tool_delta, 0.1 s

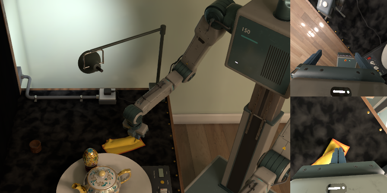R 45 1498 1303, 13 96 23, 87 0 -50, 1. L 284 1307 615, 0 100 0, -75 0 66, 110. Camera 1543, 4 69 73, 100 -6 0

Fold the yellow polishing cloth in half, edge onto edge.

R506490492507502479502 L500500500500500500500
